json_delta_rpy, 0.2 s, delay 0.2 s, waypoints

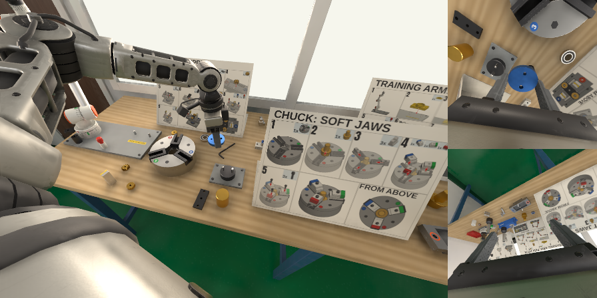R 280 -410 334, 56 0 -83, 0 100 0, 110. L 472 262 119, 6 -8 -100, 83 56 1, 56. Base. Head 29 46. Camera 111 39 499, 61 34 -72, 48 -88 0

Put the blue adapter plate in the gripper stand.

{"right": {"position": {"x": 0.7, "y": 0.3, "z": -0.5}, "rotation": {"roll": 0.0, "pitch": -0.1, "yaw": -0.4}}, "left": {"position": {"x": -47.2, "y": -67.6, "z": -44.1}, "rotation": {"roll": -0.1, "pitch": 0.3, "yaw": -17.8}, "grip": 0.42}, "base": {"forward": 0.2, "left": 0.0, "turn_left": 0.0}, "head": {"pan": -0.2, "tilt": 0.0}}
